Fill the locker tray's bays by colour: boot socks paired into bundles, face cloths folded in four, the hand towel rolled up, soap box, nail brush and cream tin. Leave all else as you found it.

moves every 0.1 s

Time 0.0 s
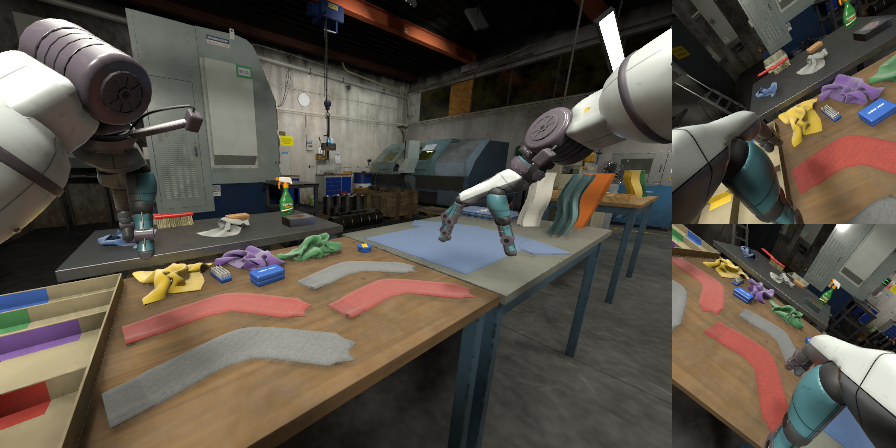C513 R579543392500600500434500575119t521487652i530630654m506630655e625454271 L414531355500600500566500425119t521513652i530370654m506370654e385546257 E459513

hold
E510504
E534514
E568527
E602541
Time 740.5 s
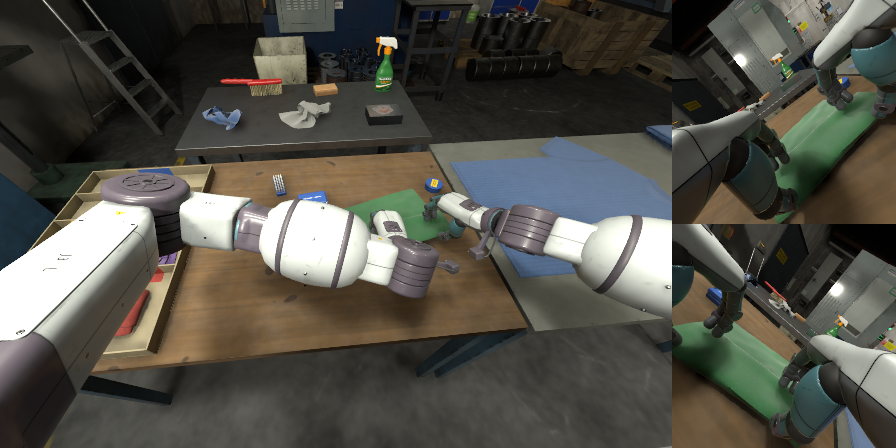C550 R571641365492595529459470586041t521527653i530588654m506589654e666565250 L530641350492595530507530405040t521472653i530412655m506412655e423579321 E494550

R501502500495500499500i500502500m500502500 L501502495494500499500t500501500i500499500m500499500
R500503500495500499500t500496500i500504500m500504500 L500503496493500498500t500504500i500496500m500496500
R500503500495500499500 L500504497494500498500t500505500i500496500m500496500
R499504500496500499500 L500504499
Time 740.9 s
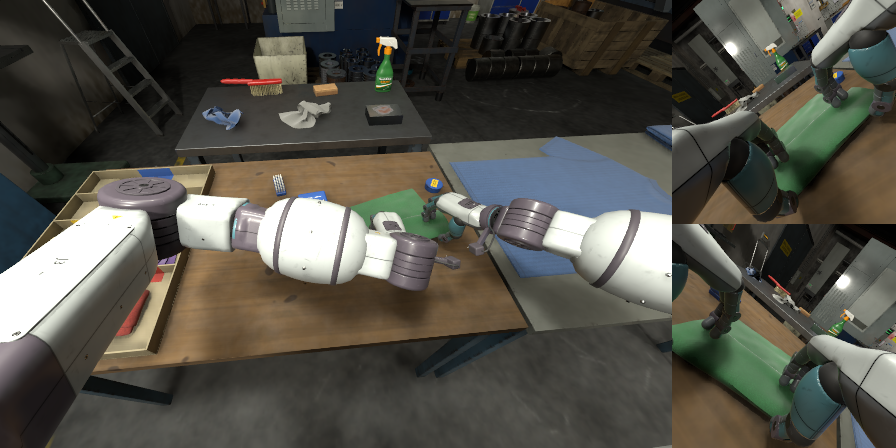C551 R571642364493597523459476588049t521524653i530593654m506593654e666565252 L530642348494598521508522403048t521476653i530408655m506407655e421581320 E494550

R500504500498500499500 L500504499t500501500i499500500m500500499
R500505500 L500505499t500501500i500499500m500499500
R501505500 L501506499
R500505501499500500500 L501506500i500499500m500499500
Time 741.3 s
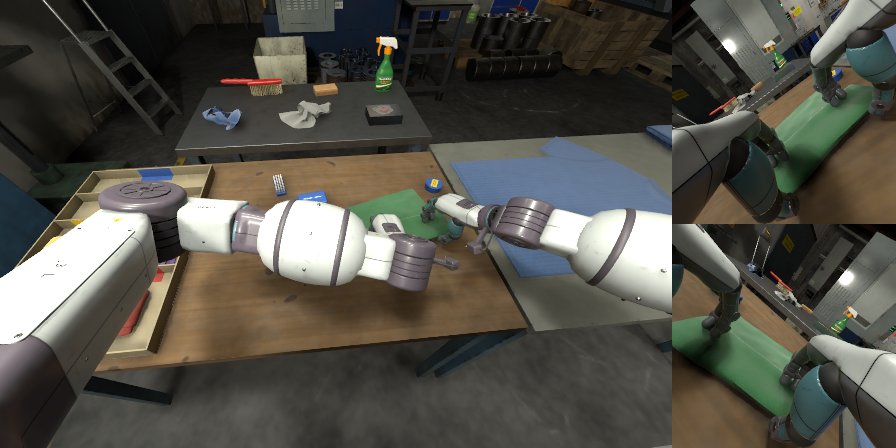C550 R571644364494597522459478588050t521523653i530594654m506594654e665566252 L530644348494598521508521403052t521478653i530406655m506406655e421582320 E494550

R500504501i500499500 L500505501e502499501
R500502501 L499503501
Lt501500500
Lt501499500
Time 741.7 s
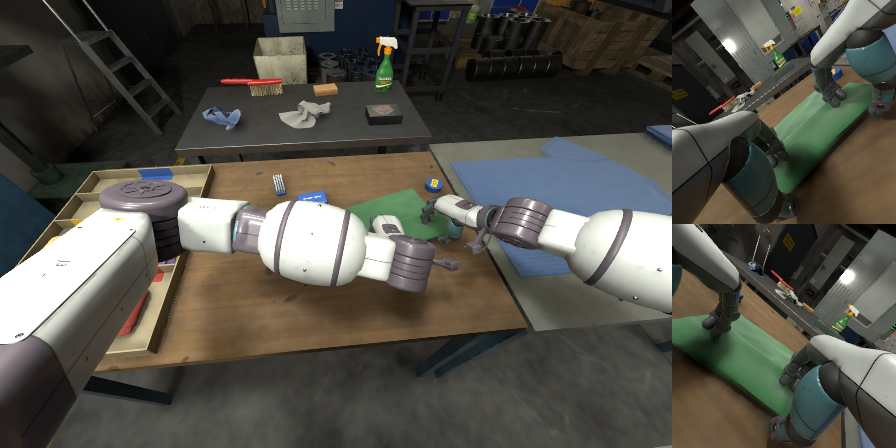C550 R571645365494598521459479589050t521523653i530593654m506594654e665566253 L530645348494598520508521403053t521479653i530406655m506406654e421582320 E494550

hold
L500502501
hold
Lm500500501
R500501501501500500500t501503500i500497500m500497500 L500502501501500501500t500497500i500503500m500503500
Rt501505500m500498500 L500503502t501494500i500504500m500501500
R499502502502500500500t500501500i500499500m500499500 L499503503t501487499i500508499m500504499
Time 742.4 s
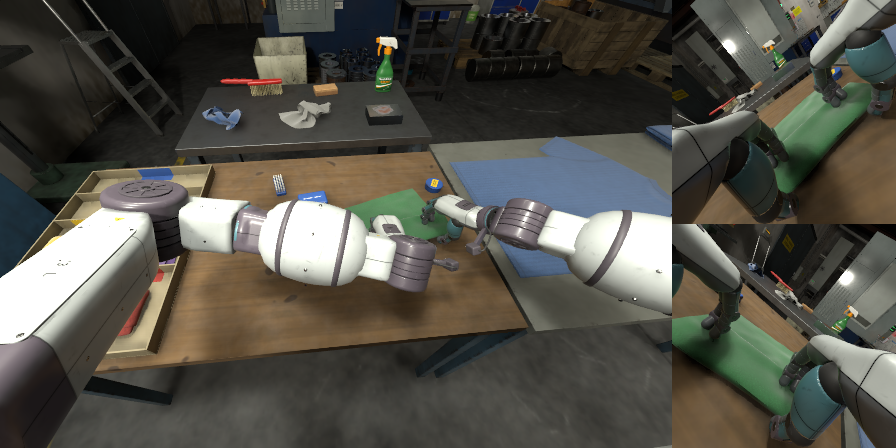C550 R571645365494597522459478588046t521525653i530591654m506592654e665567253 L530645348494598521508521403049t521477653i530408655m506407654e422581320 E494550

R499502502502500500500t500503500i500497500m500497500 L499503503502500500500t502478496i500514497m500507498
R499503501502500501500t500504500i500495500m500495500 L499502503t501480495i500514497m500508498
R499503501502500501500t500504500 L499501503t501479494i500516496m500510498
R500503502503500500500t500504500i500495500m500495500 L499501503501500501500t501486496i500512497m500509499
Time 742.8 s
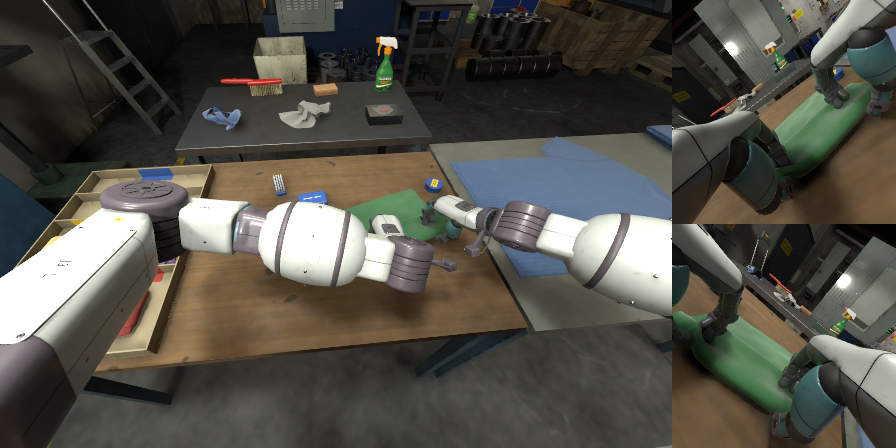C550 R571645365493597524459475588039t521528653i530587655m506588654e665567252 L530645350494597523508523403013t523453648i530423652m506416652e421582320 E494550

R500503503503500500500t500504500i500496500m500495500 L499501503
R500504503i500495500m500495500 L499501503501500501500t501493499i500509499m500505500
R500504503502500501500t500503500i500496500m500495500 L499501503501499500500t500494499i499508499
R500504503503500501500t500503500i500495500m500495500 L500501503501499500500t500491497i499511497m500506499
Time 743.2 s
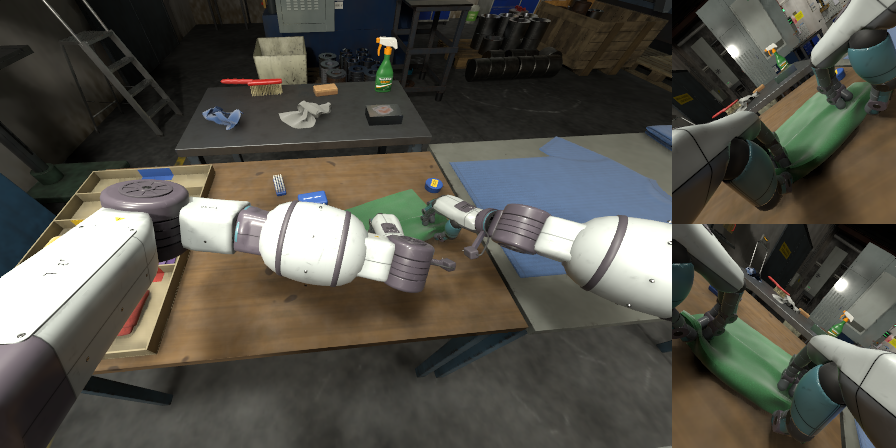C550 R570645366493596527459473587030t521532653i530582655m506582655e665568252 L529645351493597524508525403005t524449649i530426653m506422652e422582320 E494550

R500504504t500504500i500495500m500495500e500501500 L500501504502500500500t500490497m500506499
R500504504502501501500t500506500i500494500m500495500 L500501504502500501500t501488496i500512496m500506499
R500503504t500503501i500495500m500495500 L500501504502500501500t501487496i500513496m501506499
R500503503502500500500t500505501i500494500m500495500 L500501503502500501500t501486495m501506498
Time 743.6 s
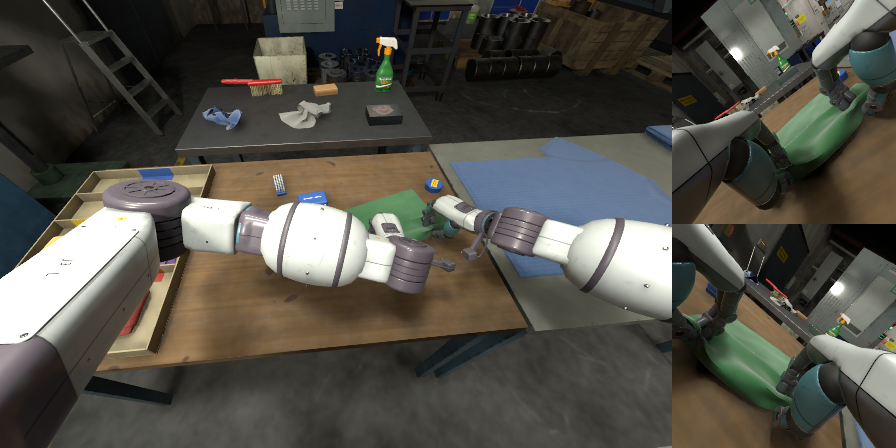C550 R570645367492595530460470586018t521537653i530576655m506577655e665569252 L530646352492596527508527404003t523449649i529426653m506425653e422581320 E494550

R500503504502500500500t501504500m500495499 L499501503502500501500i500515495m500507498
R500503504t500506500i500493500m500494500 L499501503502500500500t501485495
R500503504501500500500t500506500i500493500m500494500 L499501503502500500500
R500503503501500500500t500506499i500492499 Lt501484494i499516495m501507498
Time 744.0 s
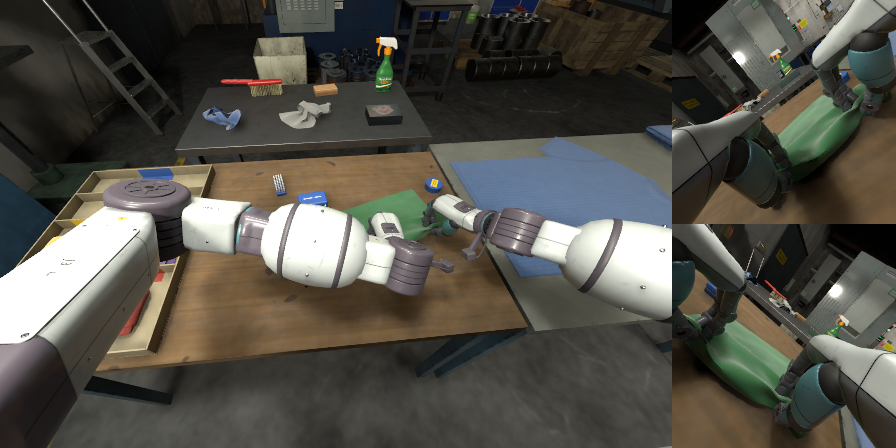C550 R570645368492595531459468586010t521540654i530571656m506571655e664570252 L529645353492595529508530405002t524449650i530426654m505426653e422581320 E494550

Rt500503499i500491499m500493499 L500501501501500501500t501484494
Rm500493499 Li499517494
Ri499497499m500493499 Lt501482493i500517493m500508497
Rt501509498i499492497m500497498
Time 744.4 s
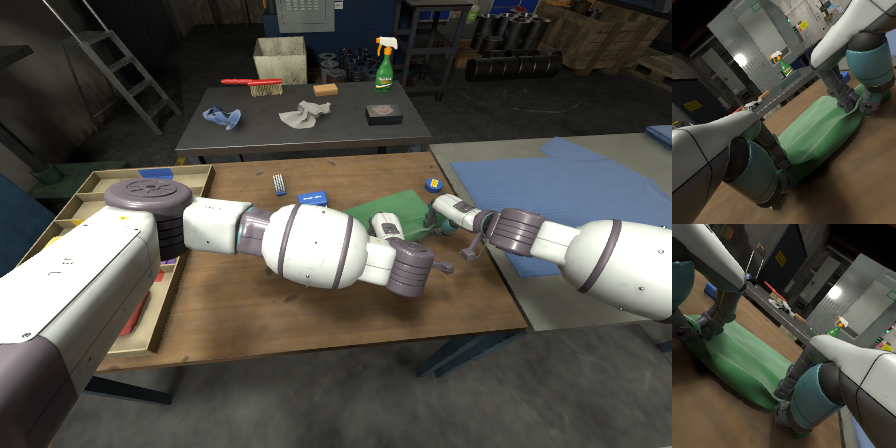C550 R570645369492594532459467585006t521539654i530565656m506566656e664570252 L529645353491595530507531405002t523449650i529427654m506427654e423581320 E494550

Rt502520494i499486495m501494496
Rt503530490i499481492m501491495
Rt503533488i499480491m501490495
hold
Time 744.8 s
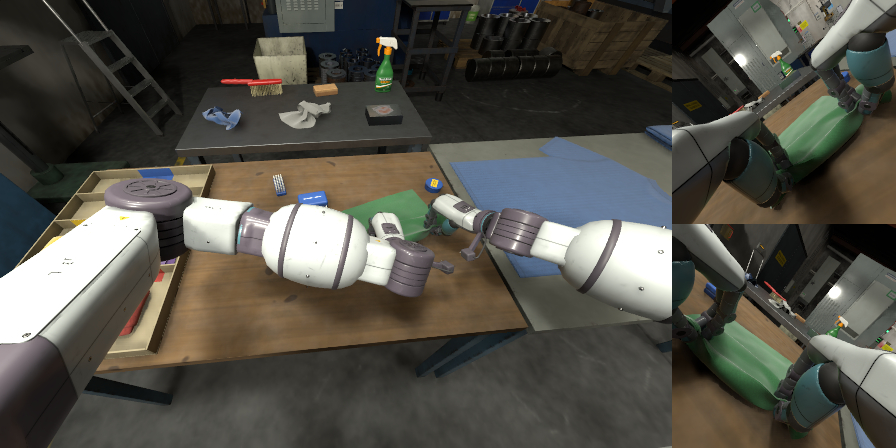C550 R570645369492594532459467585001t521542654i529563655m506563654e664570252 L529645353491595530507531405002t524449650i530427654m506427654e423581320 E494550

hold
R501501502498500499500 L500500502498500499500
R500498503496500499500 L499497503496500498500
R500495505493501498500 L498494504493500498500e492493501
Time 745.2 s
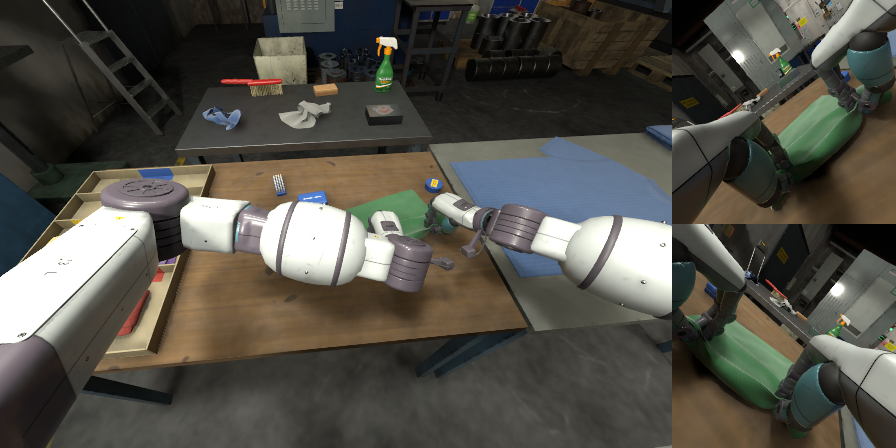C550 R570644369492595529459471586000t521543654i529563655m506563654e664569253 L529644354492596527508528404002t524449650i530427654m506427654e422581320 E494550

R499493506490501497500 L498492505491500497500
R499491506489500497500 L498491506490500497500
R499490506489500497500 L498491506490500497500
R499491504491500498500 L498492504491500497500i499517494
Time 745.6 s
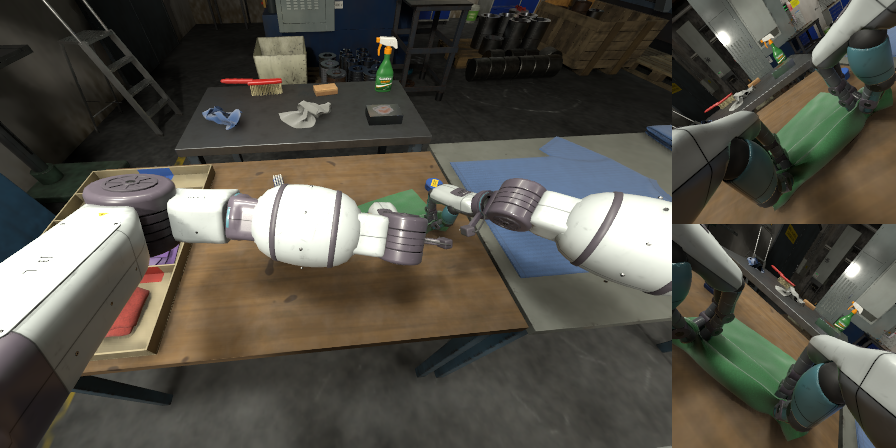C551 R570641370497599515459485590000t521543654i529563655m506563654e663568258 L528641355496599514509514401001t524449650i530427654m506428653e418579320 E494550

R499493503493500498500 L499494503494500498500
L499496501497500499500
Lt501481492i500518493m501507497
L500500500
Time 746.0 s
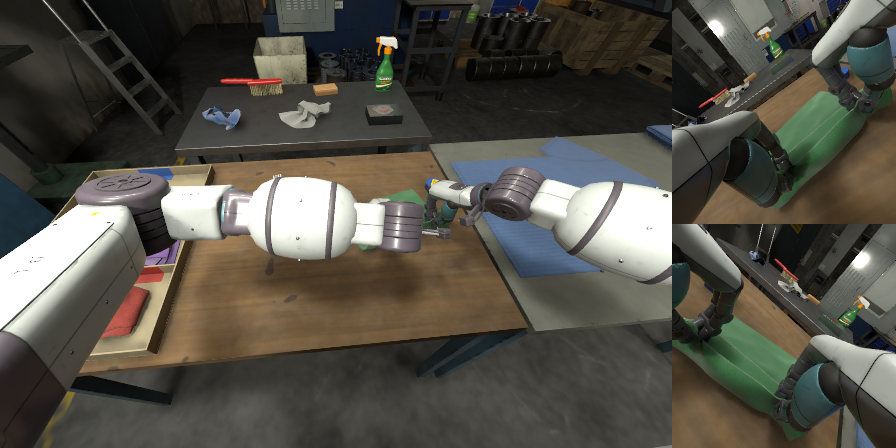C551 R569640371498599510459490590000t521543654i529563655m506563653e662568261 L528640355497599510509510401001t524450651i530428654m506428653e416578320 E494550

Lt501480492
hold
R500500500
hold
Lm500508497
R500499500499500500500 L500499500
R500498501497500500500 L500497501497501499500
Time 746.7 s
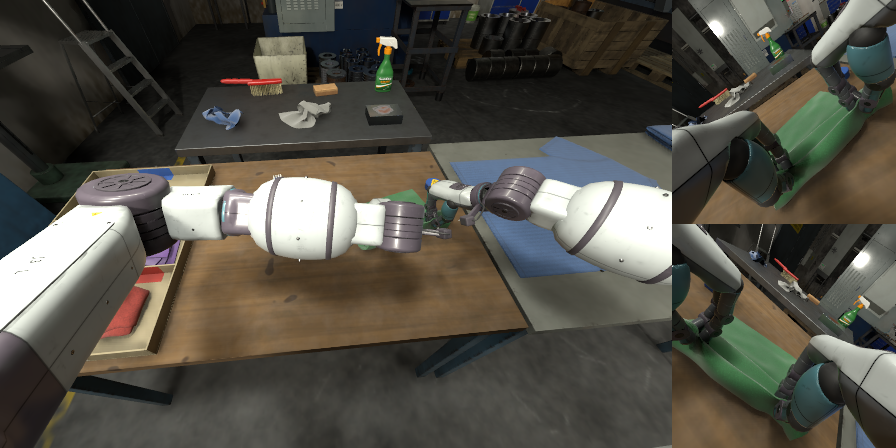C550 R569640371498599510459490590000t521543654i529563655m506563653e662568261 L528640355497600510509510401001t524450651i531428654m506429653e417578320 E494550

R499495503495500499500 L500495502495501498500e496494501
R498491504492500498500 L499492504492500498500i498518493
R497488505489499497500 L499490505489500497500
R498488506487499497500 L498489506487500496500
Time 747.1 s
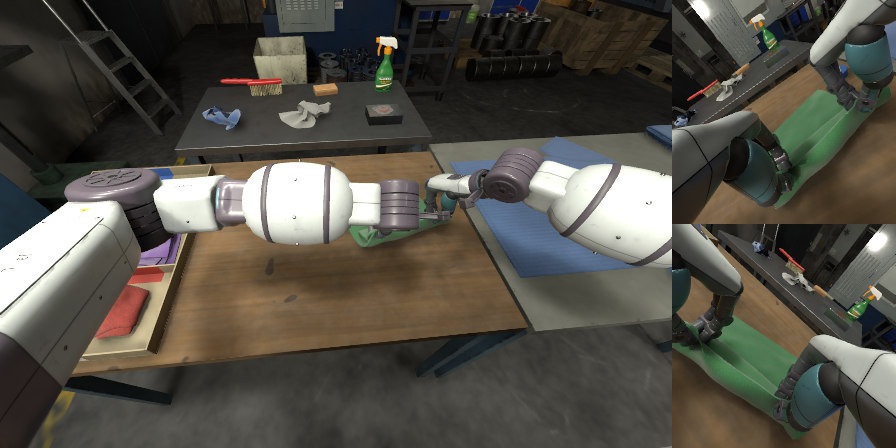C550 R569636372500600498458502591000t521543654i528563655m506563653e660569266 L528636356501600497508497400001t524450651i530428654m506429653e415576320 E494550

R498489507487500497500t503531488 L497490507487500496500
R497492507487500496500 L497492507488500497500t501479492
R497494507487500496500 L498494508488500497500
R497496508487500496500e484503527 L499496508488500496500i500518493e497497500
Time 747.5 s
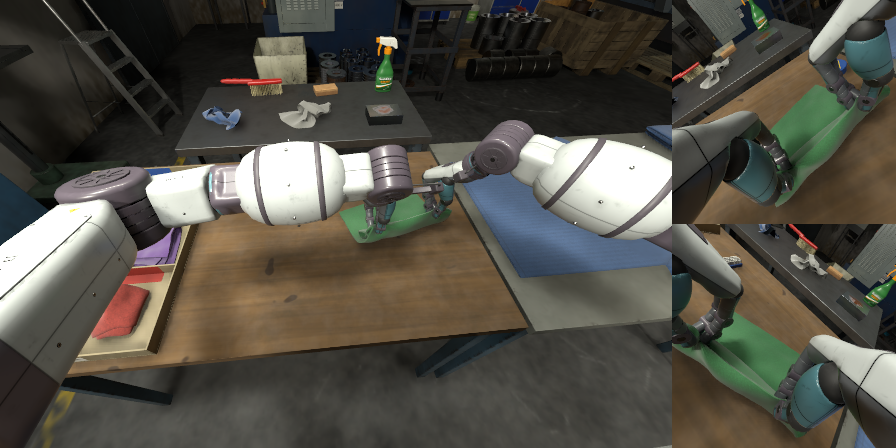C550 R568633374505598480459520589000t521542654i528563655m506563653e654571275 L527633358505598480508480402001t524450651i529428654m506430653e413575320 E494550

R498496509488500497500 L498496509488500496500m501507497
R498496509488500497500 L498496509488500496500
R498498509487500496500 L498497509487500497500i499519493
R497498510487500496500 L498498510488500497500
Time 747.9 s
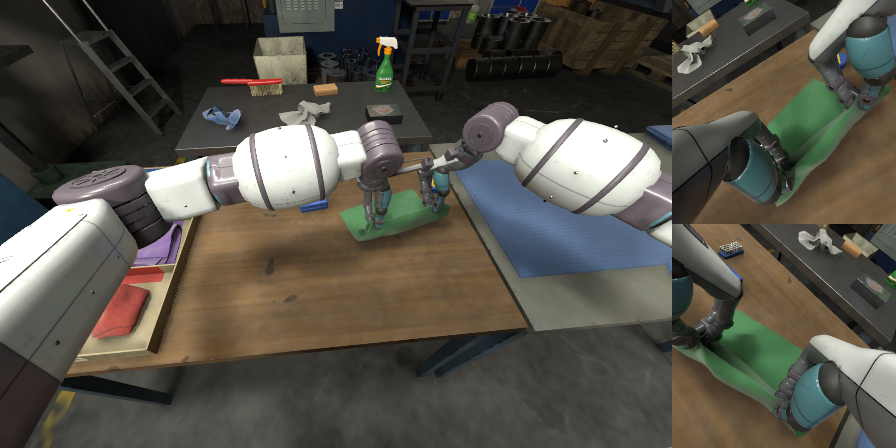C550 R568632377509593463460537584000t521542654i528563655m506562653e648573286 L527632361509592463507462408001t524451652i531429655m506430653e413575320 E494550

R497499510488500496500 L498499510488500497500t500478491
R498500508490499497500 L498501508490500497500m500507497
R498501506493499498500 L498500506493500497500
R499500503496500498500 Lm500507497
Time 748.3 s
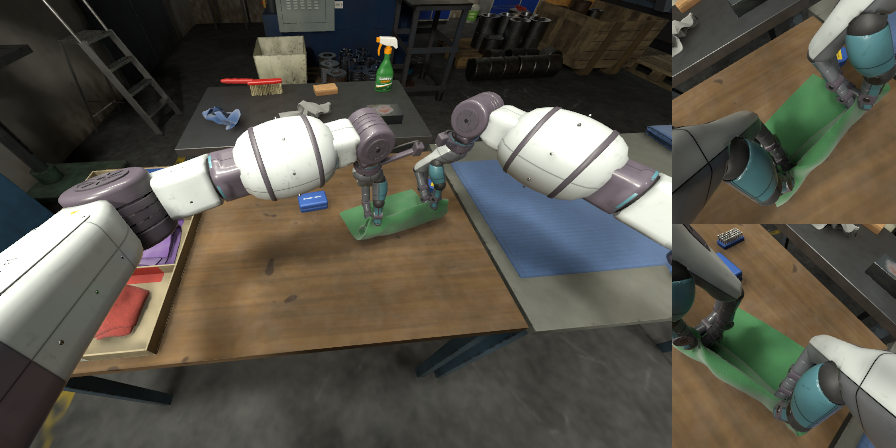C551 R567631379512587452461549578000t521542654i528563655m506562653e641574294 L526632364513587452505451413001t524451652i530429655m506430653e414576320 E494550

hold
Ri500479491 L500500499500500500500
R501500500
hold
Rt503532488m500493497
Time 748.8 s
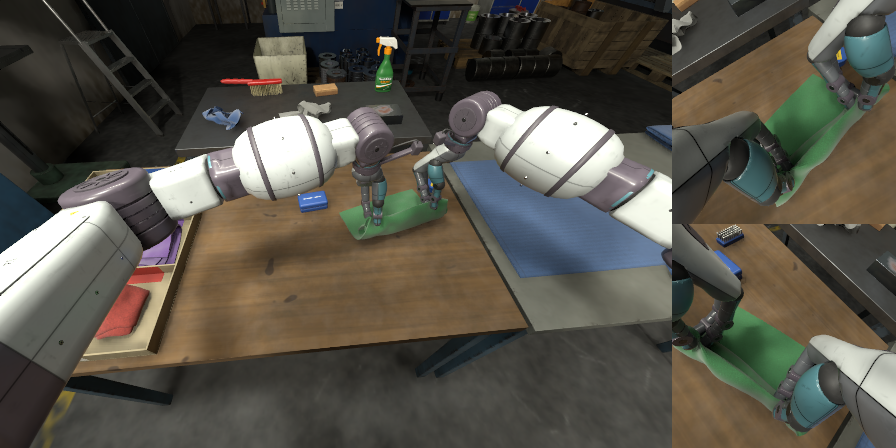C551 R567631379513586451461550578000t522542654i529561654m506562653e640574295 L526632364513587452505451413001t524451652i530429655m505431653e414576320 E494550

hold
R500500501499500500500 L499501502499500500500
R500501502498500500500m501493497 L499501504498500500500
R499503505497500499500t503533488 L498502508496500499500
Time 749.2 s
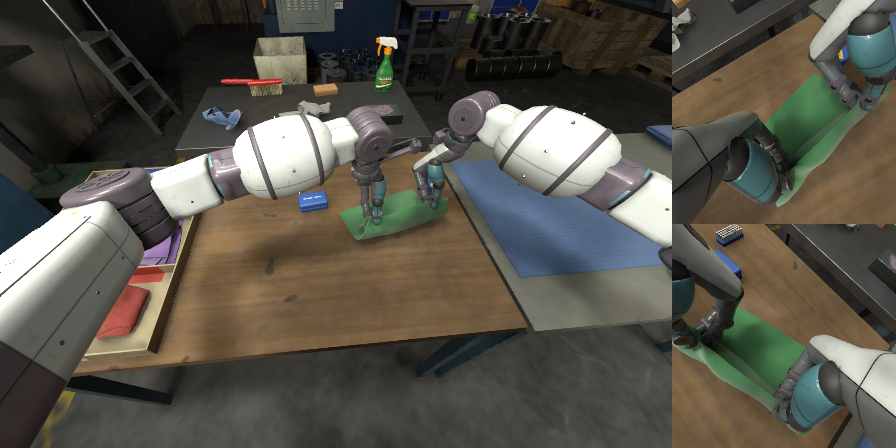C550 R567632380513586450461551577000t522541654i529561654m506561653e639575296 L526632365513586450505449414001t524451652i530429655m505431653e414576320 E494550

R498504508496500499500 L498502510495500499500
R498503510495500498500 L497503511494500499500
R498502510494500498500 L497503510494500498500
R498503509494500498500t503533487 L497503510494500498500t501477490e504499502
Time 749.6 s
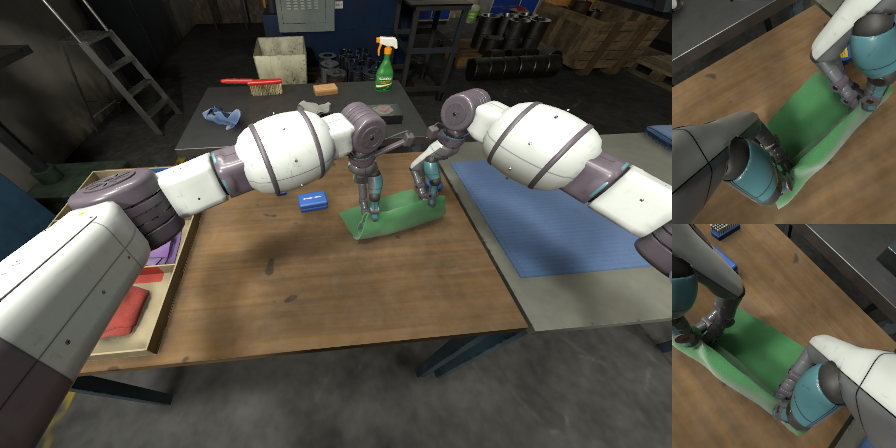C551 R566633383515581444463557573000t522542654i529562655m506561653e634575301 L525633369515581443504442419001t524451652i530429655m505431653e416577320 E494550

R498504508495500498500 L497504510495500499500
R499504509496499499500 L497503510496500499500
R499503510497499499500 L498504510497500499500
R498504510498500499500 L498503510498500499500
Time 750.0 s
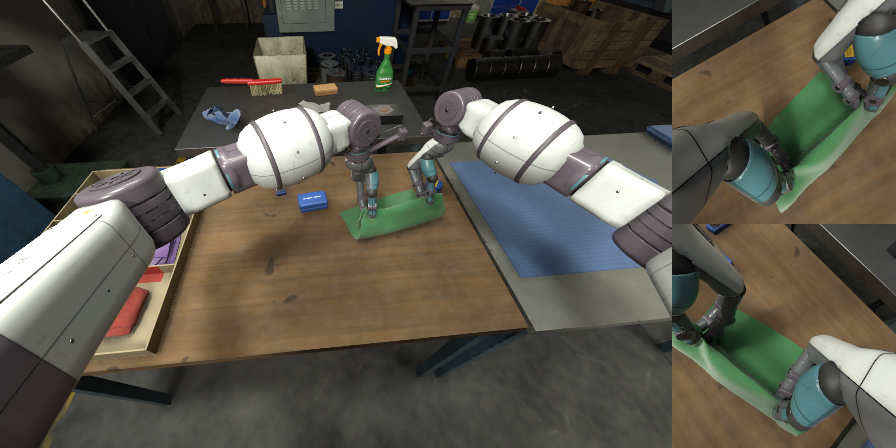C551 R566634386516578439463562569000t522542654i529562654m506561653e629576306 L524634372516577439503438422001t524451652i531429655m505431653e419576321 E494550

R496503510498500499500 L498503509498500500500
R497503510498500499500 L497503509498500500500
R497503510498500499500 L497504510498500499500
R497504509498500499500 L496505510498500499500
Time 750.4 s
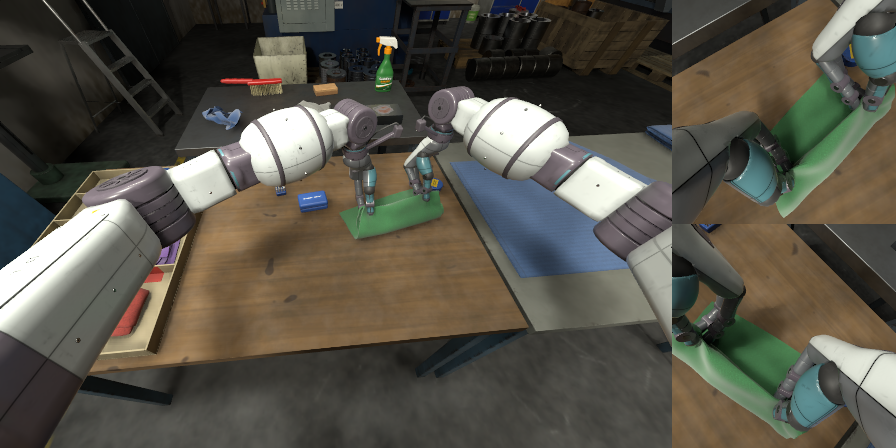C550 R565635390517576437464564568000t522542654i529561654m506561653e624576310 L523635376517575436502435424001t524451652i531429655m505431653e421577321 E494550

R497504509 L497505509498500499500
R497504509498500499500 L498505508498500500500
R498505508498500499500 L498506508498500500500
R497506507498500499500 L499507507498500500500
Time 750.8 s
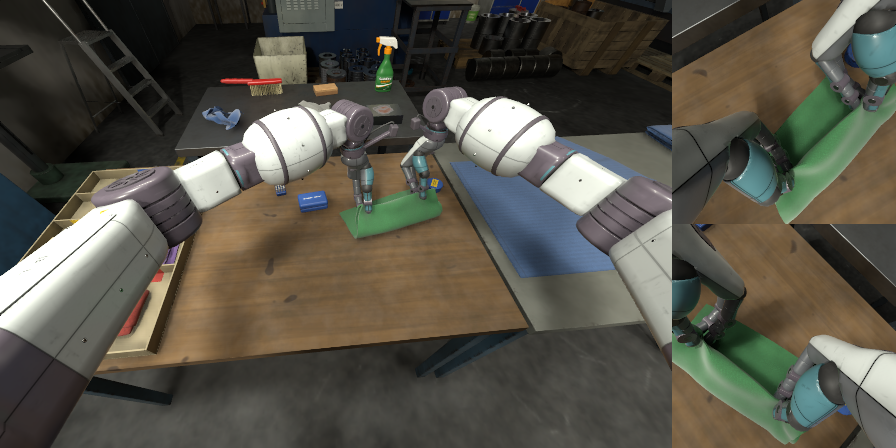C550 R563637394517574435465567566000t522542654i529561654m506561653e619577313 L522637379517573434502433426001t524451652i531429655m505431653e424577322 E494550

R498507507498500499500 L498508507498500499500
R498507506 L498506506
R499506505499499500500 L498505505499500500500
R500503503e497497503
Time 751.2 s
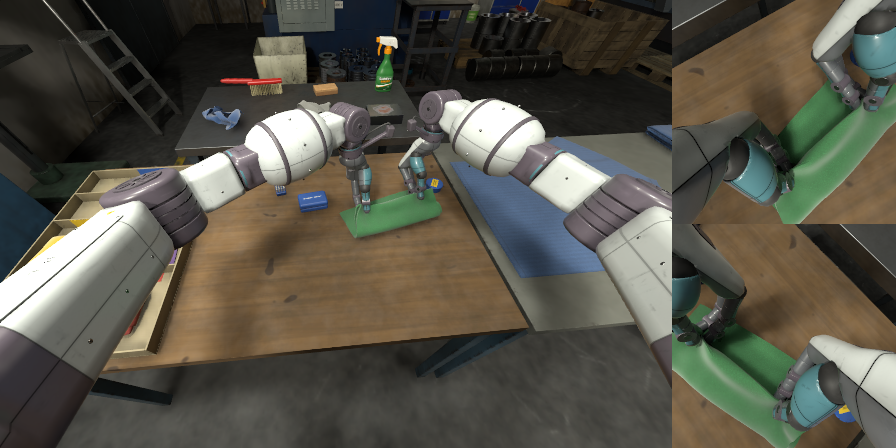C551 R563640396518572433465568564000t522542654i529561654m506561653e615578316 L521640382517572432502431428000t524451652i531429655m505431653e426578322 E494550

R500501501500500500500
hold
hold
R500500500
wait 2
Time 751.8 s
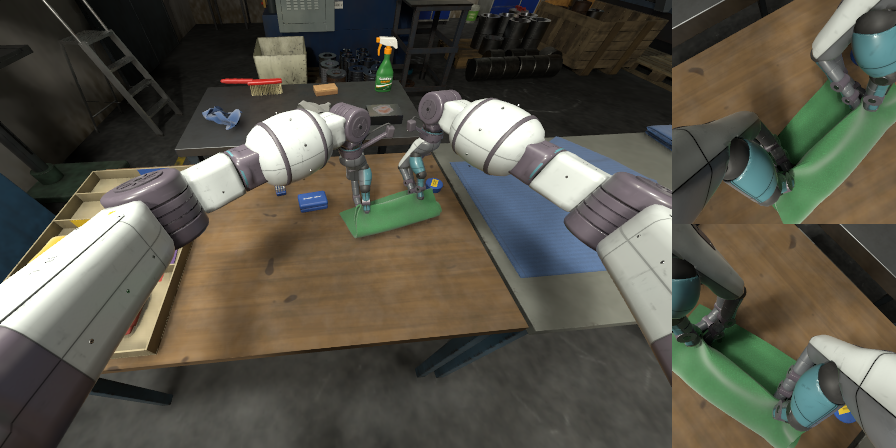C551 R563640396518572433465568564000t522542654i529561654m506561653e615577316 L521640382517572432502431427000t524451652i531429655m505431653e426578322 E494550

hold
R500499501502500501500t503532488i499481492 L500500502502500500500t500479492i499517494m501506498
R499499503505500502500t502524493i500490496m500497499 L499500504505500501500t500482493i499515494m501505498
R499499504508500502500t500510497i500505500m500506500 L498499506508500502500t499488496i499510496m500502499
R498499505511500503500t499508499i499505500m500505501 L498498507511499502500t498497499i499504498m500499500e490493500
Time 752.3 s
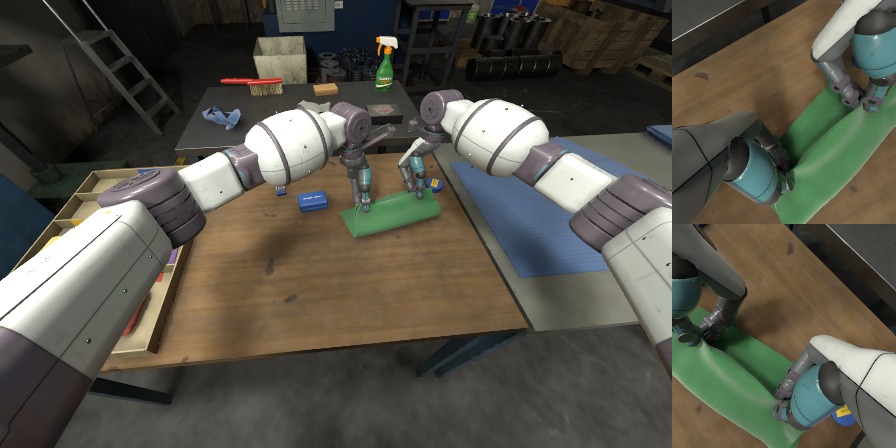C551 R563640397516576438464563568001t522541654i530562655m506563654e617577314 L521640383516576437502436423001t524452652i531429655m506431653e425578322 E494550

R498499504513500503500t499505499i499510500m500509501 L498498507512499502500t497507501i499496500m500493501
R499499504513500503500t500508498i500510500m500504501 L498498505512500503500t497506501i500498500m500496501
R499499502512500504500t500503498i501512498m500506500 L499499502512500503500t498509501i500495500m500494501
R499498502512500504500t500503499i501504497m500501500 L499497502513500503500t499508501i500494500m500494501
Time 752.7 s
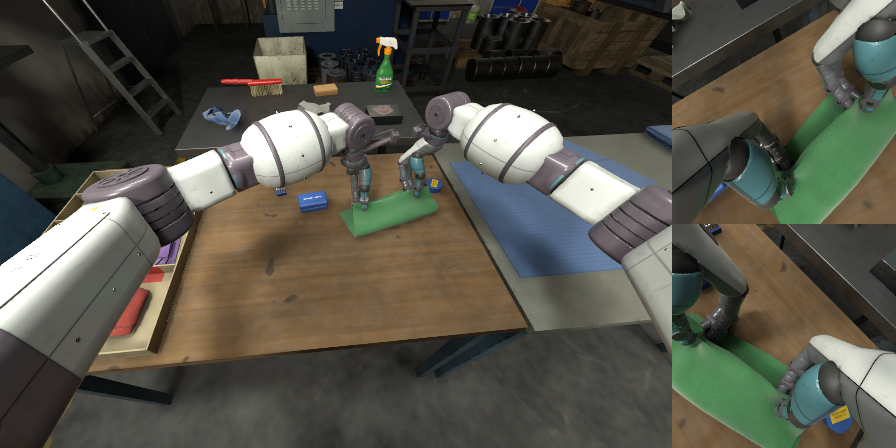C550 R562640400513587452461549578005t521547653i530574655m506571655e624578309 L520640386513586451505450414012t521458653i530426655m506425654e420576322 E494550

R500498500512501504500t500498499i500503498m500503500 L499497501513500503500t500505500m500495500
R500497500512501503500t500495500i500499500m500502500 L500496500513500504500t501500500i500499500m501500500
R500495500509500503500t500491501i500502502m500505500 L501495500510500503500t501502500i500498500m500499500
R500495499506500502500t500494501i500500502m500503500 L501495499506500502500t500501500i500499500
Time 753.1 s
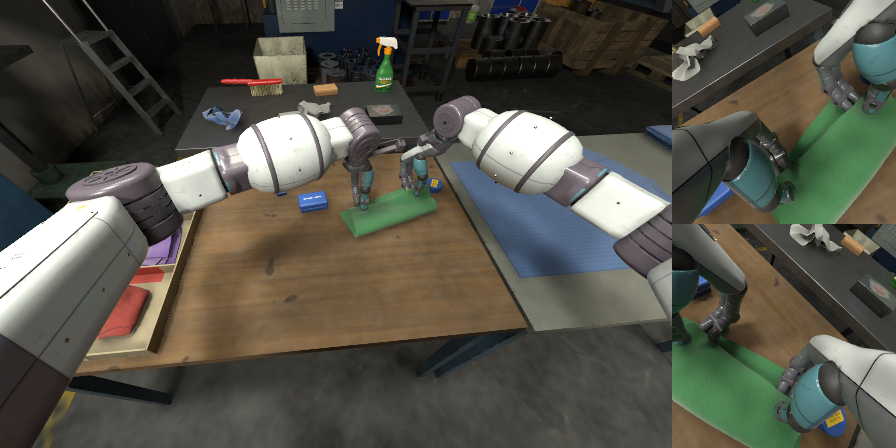C550 R561639401509594466460535585013t521542653i530577654m506575655e631579303 L520639387509594466507466406021t521462653i530421655m506421655e417574321 E494550

R500495499t500493501i500504501m500505500 L501495499t500504500i500497500m500497500
R501496498501500500500t500498500i499500500m500501500 L500494498501500500500t500501500i500499500m500499500
R501494497t500496500i500503500m500504500 L502492496501500500500t500503500i500497500m500497500e497494502
R501493495501500501500t501500500i500500499m500501500 L502492494t500501500i500499500m500499500
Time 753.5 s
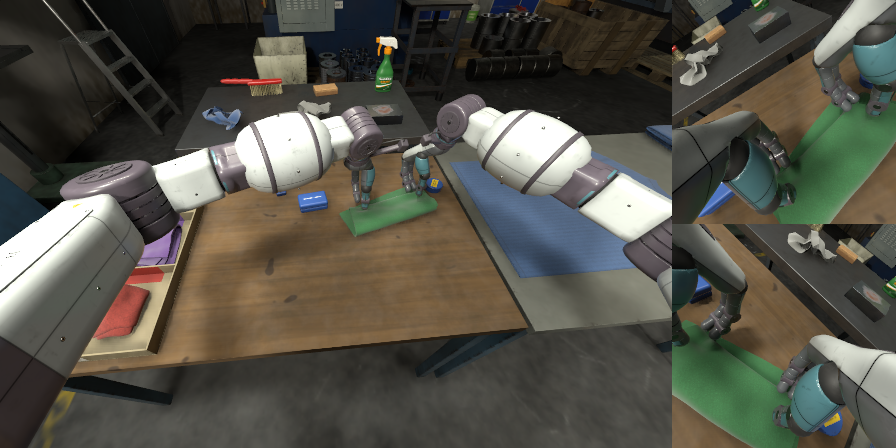C551 R562637400509595469459532586021t521537653i530579655m506579655e633579301 L520636386509595469507468405026t521465653i530419655m506419655e416573321 E494550

R501492495t500497500i500503500m500503500 L502493494t500503500i500498500m500497500
R501493497t500496500i500505500m500504500 L502494495
Ri500504500 L501497497500500500500
R500499500 Li500499500
